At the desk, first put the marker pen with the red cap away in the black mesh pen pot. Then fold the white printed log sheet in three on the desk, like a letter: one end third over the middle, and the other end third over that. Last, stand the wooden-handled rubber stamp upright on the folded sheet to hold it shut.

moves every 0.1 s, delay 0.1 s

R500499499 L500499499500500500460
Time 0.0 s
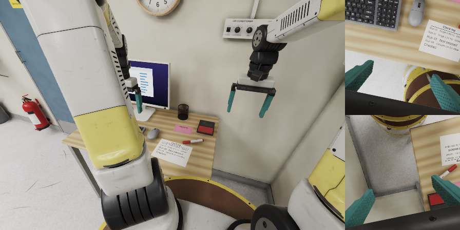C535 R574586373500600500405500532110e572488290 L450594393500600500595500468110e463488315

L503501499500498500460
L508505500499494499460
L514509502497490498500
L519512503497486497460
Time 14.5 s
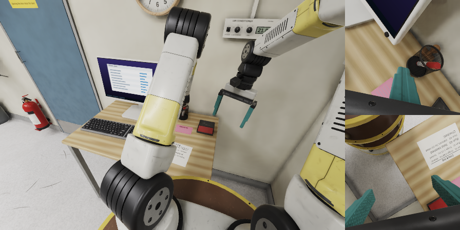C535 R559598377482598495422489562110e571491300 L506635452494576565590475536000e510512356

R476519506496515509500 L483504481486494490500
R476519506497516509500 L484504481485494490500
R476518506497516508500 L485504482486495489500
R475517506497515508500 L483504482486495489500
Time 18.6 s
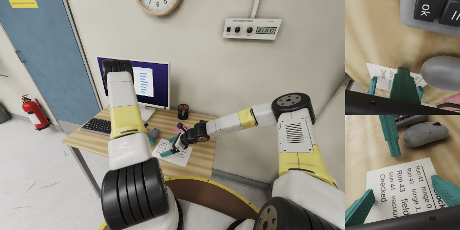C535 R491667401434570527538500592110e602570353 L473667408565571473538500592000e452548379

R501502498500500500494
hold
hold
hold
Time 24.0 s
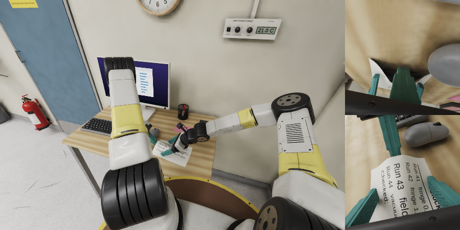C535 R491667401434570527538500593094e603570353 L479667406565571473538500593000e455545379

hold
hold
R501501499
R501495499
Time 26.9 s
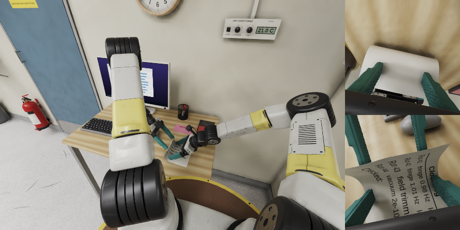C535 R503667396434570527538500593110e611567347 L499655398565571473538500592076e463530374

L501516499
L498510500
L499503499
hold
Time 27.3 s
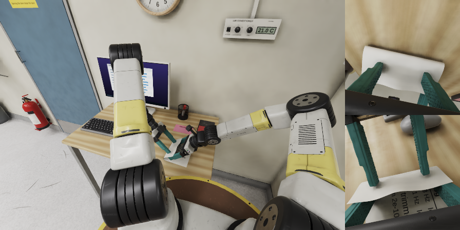C535 R503667396434570527538500593110e611567347 L501662397565571473538500592076e463534376

hold
hold
L497503501
L493507502
L492509502
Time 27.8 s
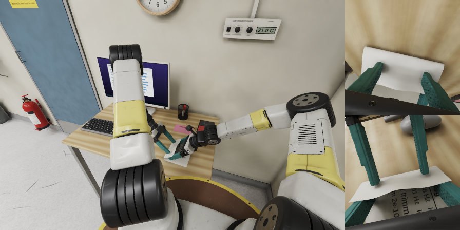C535 R503667396434570527538500593110e611567347 L500663397565571473538500593076e463535377

L493509502e501511506
L495509501
L498508500500500500534
hold
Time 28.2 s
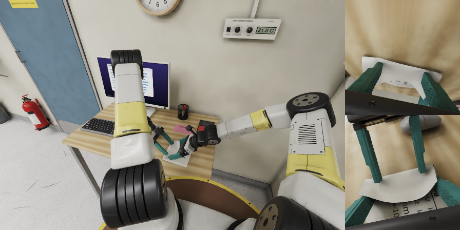C535 R503667396434570527538500593110e611567347 L497667398566571473538500592076e462539379

hold
L500501499
hold
hold
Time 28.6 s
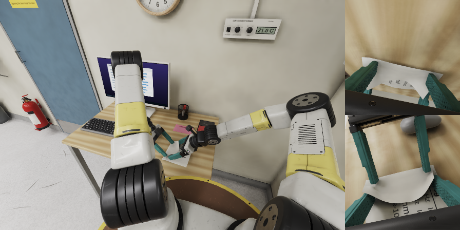C535 R503667396434570527538500593110e611567347 L497667399566570473538500592105e462540379

R502501498
R509496495
R519491491500500499490
R533489486500500500490
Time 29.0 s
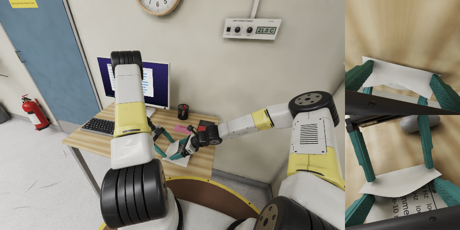C535 R505666395435571527538500593110e612566346 L497667398566570473538500592109e462540379

R543491481500500500490
R548493479
R545494480500500500460
R534496484500500500460
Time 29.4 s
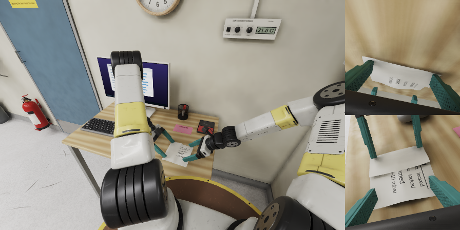C535 R524663388435571527538499592100e619553336 L497667399566570473538500592109e462540379

R521498489499500500460
R510499495499500500460
R502499498500499500460
R500500499500499500460
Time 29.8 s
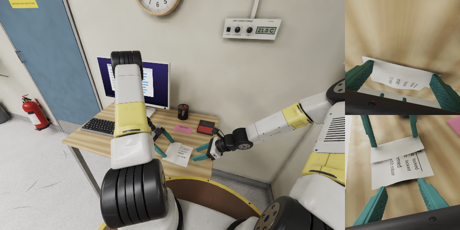C535 R532662384435571527539500592060e620545331 L497667399566570473538500592109e462540379

R500500499500500500460
R500499499500500500460
R500499499500500500478
hold
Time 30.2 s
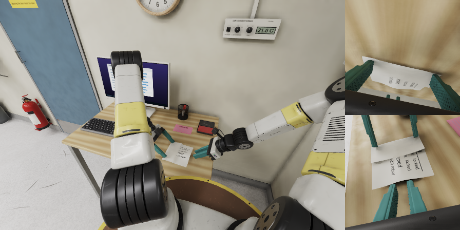C535 R532662384434571527538500593020e619545332 L497667399566570473538500592109e462540379

hold
hold
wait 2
R499500498
hold
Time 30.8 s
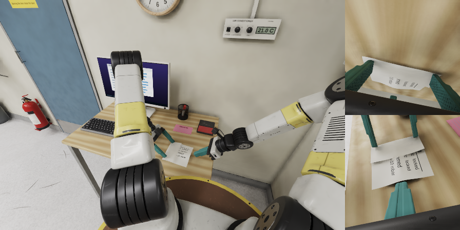C535 R532662384435571527538500593000e619545332 L497667399566570473538500592109e462540379

R500499498
hold
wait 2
R497505501 L503492498
R495511502 L507485496500499501500
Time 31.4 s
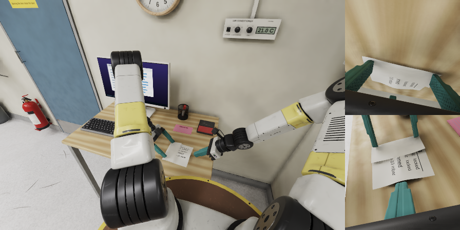C535 R532662384435571527538500592000e620545331 L497667399566570473538500592109e462540379

R495511502500499500500 L521487491
R496509501 L533494486
R497505500 L533501486
L527507488
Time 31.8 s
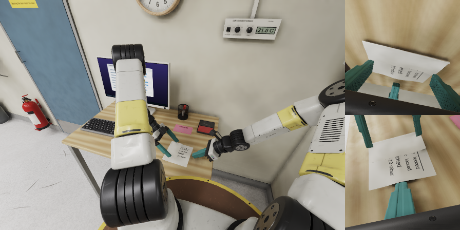C535 R530666385434571526537500593000e620550334 L505663395565571474537500593110e466534377

L516511492
L507510496
L501506499
hold
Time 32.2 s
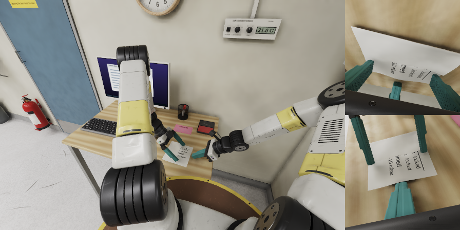C535 R530667385434571526537500593000e620551334 L513667392565571473537500593110e468536378

hold
L500501499500499500490
hold
hold
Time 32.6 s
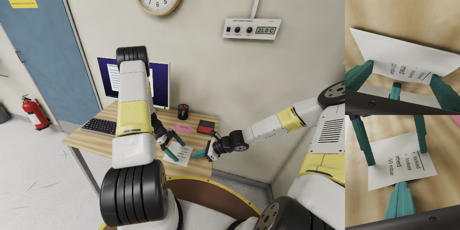C535 R530667385434571526537500593000e620551334 L513667392566571474537500593110e468537379

hold
L500501499500500501497
hold
hold
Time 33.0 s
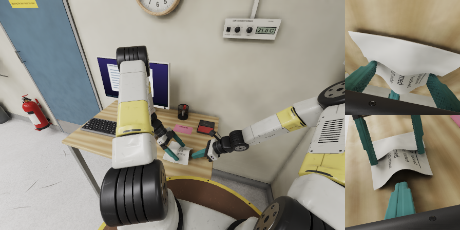C535 R530667385434571526537500593000e620551334 L513667392566571474537500593097e468537379

L499501499500500500500
hold
hold
R492500502
R486500505
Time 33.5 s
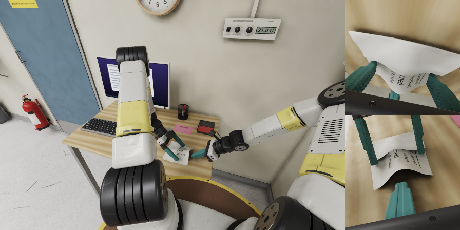C535 R530667385434571526537500593000e620551334 L513667392566571474537500593097e468537379

R484500505
R487500503 L500501499500500500513
R492499501
hold
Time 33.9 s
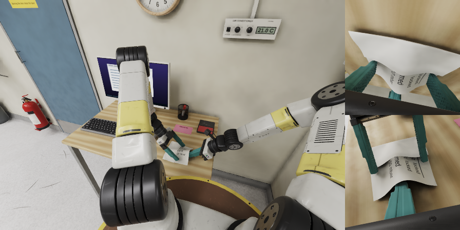C535 R524667388434571526537500593000e618554337 L513667392566570474537500593097e468537379

hold
L500500499
L500493499
L498486500
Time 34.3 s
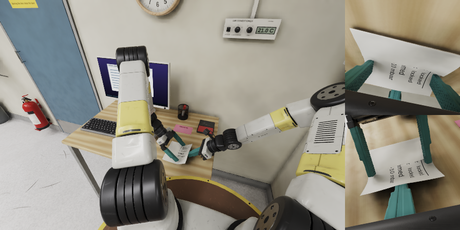C535 R523667388434571526537500593000e619554337 L513667392566570474537500593110e468537379

L485484505
L472489510
L468499512
L473509510
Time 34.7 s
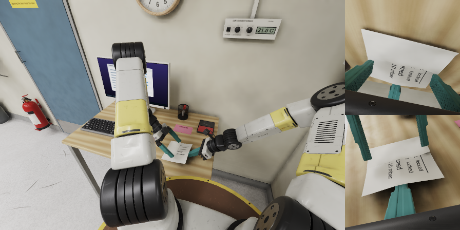C535 R523667388434571526537500593000e619555337 L505662395566571474537500593110e466533376

L483513505
R500500499500500500540 L493513501
R500499499501500500540 L499508500
R500499499501500500540
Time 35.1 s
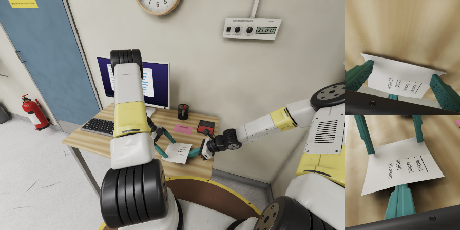C535 R523667388434571526537500593000e619555337 L499667398566570474537500593110e462539379

R500499499500500500540 L500501499
R500500499500500500540
R500500499500500500538
hold
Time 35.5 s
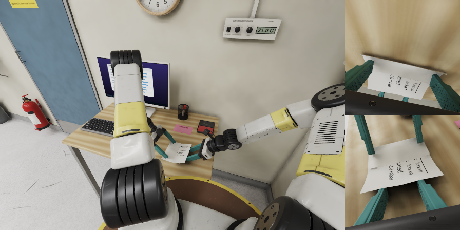C535 R523667388434571526537500593067e619555337 L499667398566570474537500593110e462540379

hold
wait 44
R494492501
R488483503
R482478506
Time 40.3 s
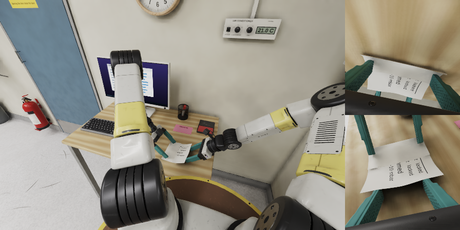C535 R522666388434571526537500593076e618554337 L499667398566570474537500593110e462540379

R477476508
R473478510
R471482510
R470489510
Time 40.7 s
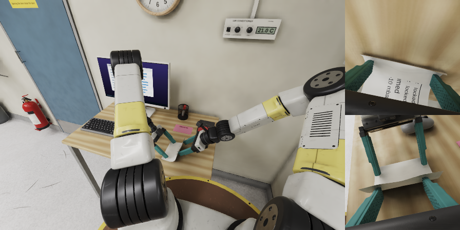C535 R513656392434571526537500593076e609545341 L499667398566570474537500593110e462540379

R472496510
R480508507
R490517504
R499519500
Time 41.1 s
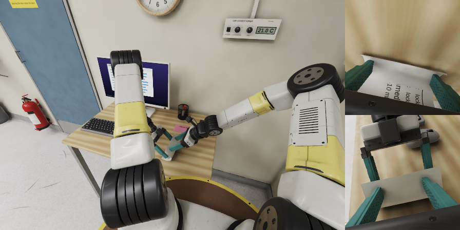C535 R501655397435571526537500593076e602547346 L499667398566570474537500593110e462540379

R502515498
R503508498
R501502498
hold
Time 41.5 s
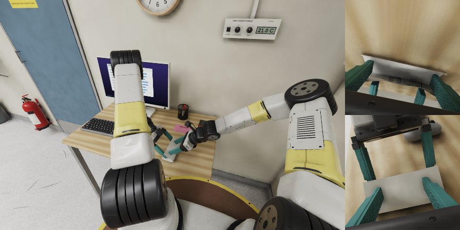C535 R501662397434571526537500593076e606557348 L499667398566570474537500593110e462540379

hold
R504505497
R507511496
R506513497
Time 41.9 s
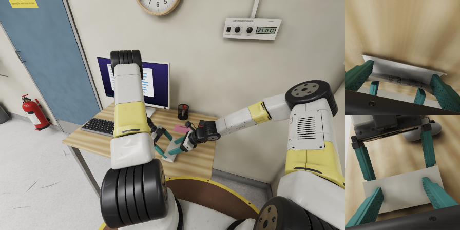C535 R501662397434571526537500593076e607558348 L499667398566570474537500593110e462540379

R504511497
hold
R501499498
R500486499
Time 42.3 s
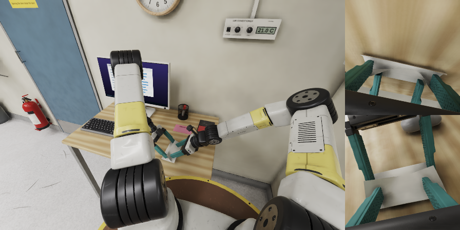C535 R504667396434571526537500593076e610564347 L499667398566570474537500593110e462540379

R501476499
R506482496
R510497494
R508511495
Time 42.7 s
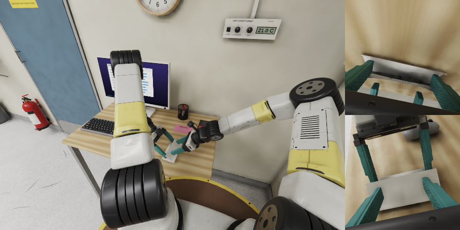C535 R505660395435571526537500593076e608555346 L499667398566570474537500593110e462540379

R503519498
R500516499
R500510499500500500534
hold
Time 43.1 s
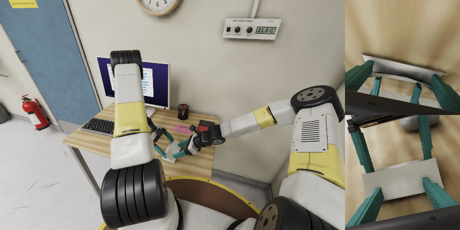C535 R507666394434571526537500593076e611562345 L499667398566570474537500593110e462540379

R500501499
R500501499
hold
hold
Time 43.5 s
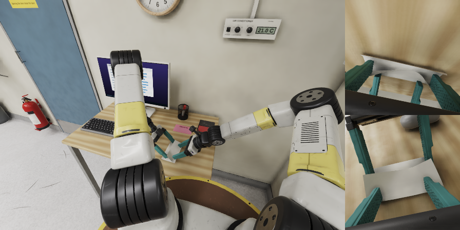C535 R507667394434571526537500593093e612563346 L499667398566570474537500593110e462540379

hold
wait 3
L491495502
L481489506500500501490
L474480510500500501490
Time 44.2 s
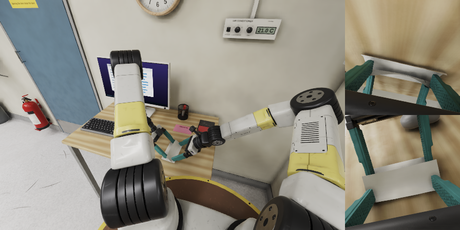C535 R507667394434571526537500593110e612563345 L497667398566570474537500593110e461539379

R500499499 L473471511501500500460
R500491499 L482460509502502500460
R502482498 L495454506503504501460
R513474494 L505464508507508503460
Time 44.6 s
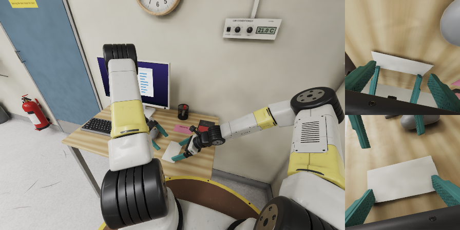C535 R507666394434571526537500593110e611561345 L487655403565571474538499593100e459532374

R525470489 L510480512510511504467
R533470486e489441479 L513490514511513504500
R535472484e486444477 L513494514512513504500
R536473484e486450476 L513495514512513505500
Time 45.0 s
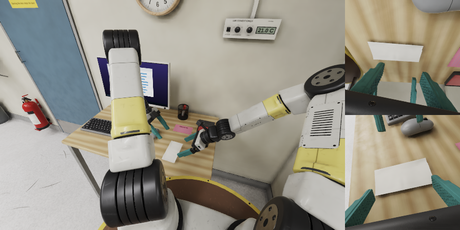C535 R516654391435571526537500593110e609541338 L490644408558578475551489585064e464524370

R536474484 L512494514512513505500
R535475484 L512494515512513504500
R532477485 L512494515513513504500
R524483489 L512494515513513505500
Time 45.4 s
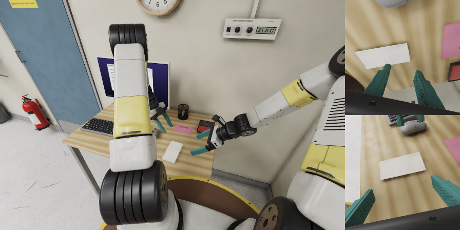C535 R532642384434571527537500593110e606521326 L495642415548585479568479570046e470520368

R515489493 L512494515512513505500
R507495496 L512494515512513505500
L512493515512513504500
L513493515512513504500
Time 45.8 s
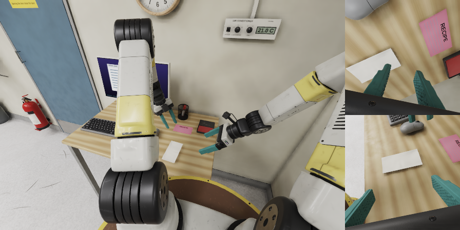C535 R540637381434571526537500593110e604515320 L501640422538592487582473550046e476517366

L512494515512513505500
L512494515512513505500
L512493516512513504500
L512493516512513504500
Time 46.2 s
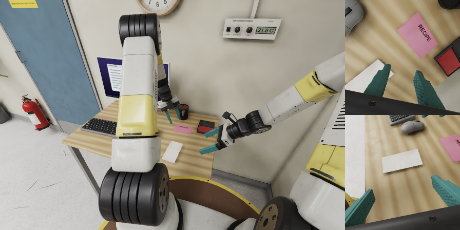C535 R539637381434571526537500593110e604515320 L506637429530595497592472528046e480515364

L513493515513513504500
L513493515513513504500
L513492516512513505500
L512492516512512505500
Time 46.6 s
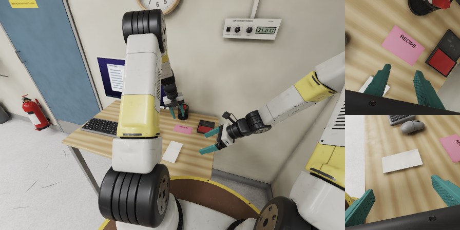C535 R539637381434571526537500593110e604515320 L512634436525596509597475503046e484513362

L512493516512512504500
L512493516512513504500
L513493516513513504500
L514492515513513504500
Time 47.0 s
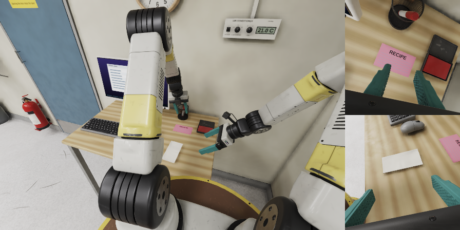C535 R539637381434571526537500593110e604515320 L516632443521596520597482484046e487512361

L514492517512513505500
L513492527511511505500
L513494537510507504500
L510496546507501502500
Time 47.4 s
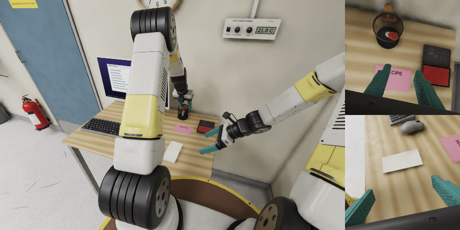C535 R539637381434571526537500593110e604515320 L523628453520592535592495461046e490513362

L506499551504495501500
L504500553502492500500
L503501552501492500500
L500507548501493500500
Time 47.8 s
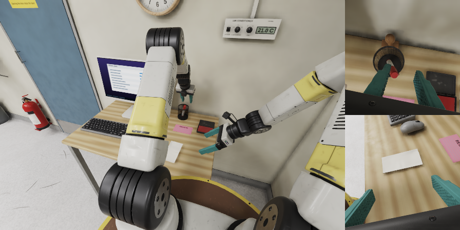C535 R539637381434571526537500593110e604515320 L527628475516590541593500464046e497525371

L498514542501494500500
L495521533501496500500
L493525523
L493522516
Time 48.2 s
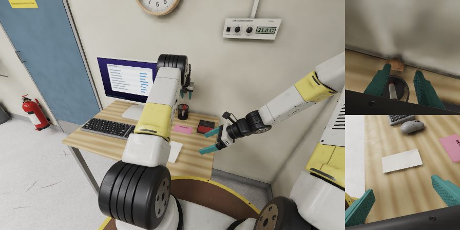C535 R539637381434571526537500593110e604515320 L526634494512590542596500472046e501546382

L495516510
L496509504
hold
L500499499
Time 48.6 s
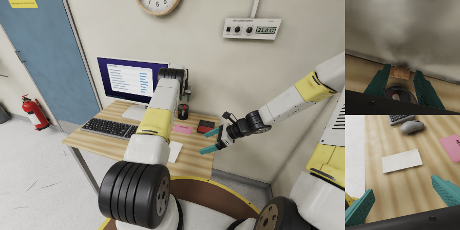C535 R539637381434571526537500593110e604515320 L524642499512590543596500472046e500557386

hold
hold
L500506500
L501513501
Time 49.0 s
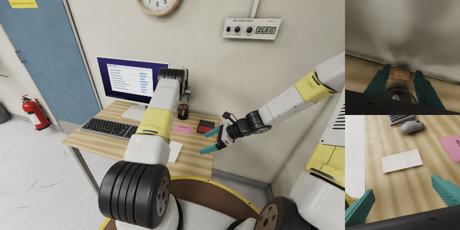C535 R539637381434571526537500593110e604515320 L524642499512589543596500472046e500557386

L501520502
L501521503
L501520502
L500517502
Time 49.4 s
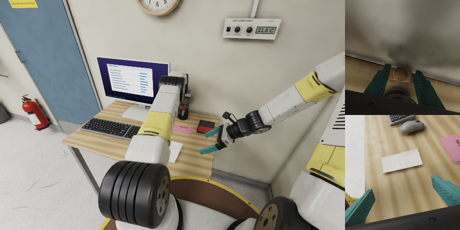C535 R539637381434571526537500593110e604515320 L525651501512589543596500472046e500565387

L500513501
L500510500
L500505499
hold
